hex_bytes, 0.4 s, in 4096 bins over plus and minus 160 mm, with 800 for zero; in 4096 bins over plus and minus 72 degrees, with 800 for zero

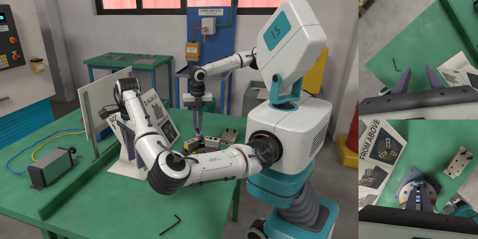R 75 559 1100, 0 100 0, 100 0 3, 11. L -159 499 741, 0 100 0, -63 0 78, 50. Base. Camera 697, -1 42 91, 100 2 0

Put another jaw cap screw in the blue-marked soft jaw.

8027FC8028077FAB48D4D8008008008008008009CB800800800
